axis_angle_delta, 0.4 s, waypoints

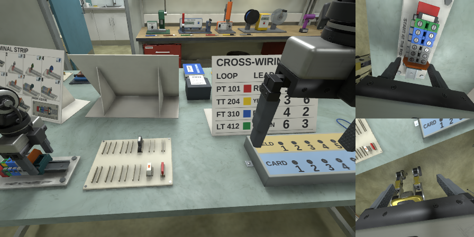R 306 -153 307, 0 0 -100, 0 -100 0, 110. L 441 428 60, 1 1 -100, 99 11 1, 70. Base. Camera 127 5 468, 80 5 -60, 6 -100 0

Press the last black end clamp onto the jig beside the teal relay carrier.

right position: 0.0 0.0 0.0
left position: 0.7 -2.6 5.2; rotation: -0.11 0.99 0.13 0.3; gripper: 5.7
base: 0.0 0.0 0.0
